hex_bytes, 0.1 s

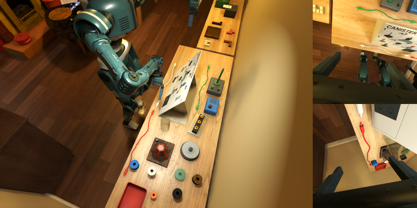R -47 839 587, -18 74 -64, 94 -7 -34, 110. L 209 578 963, 0 100 0, -36 0 -93, 110. Base. Camera 996, -1 85 53, 100 1 0

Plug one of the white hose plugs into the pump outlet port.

8008008008008008000008008008008008008000008247EE806
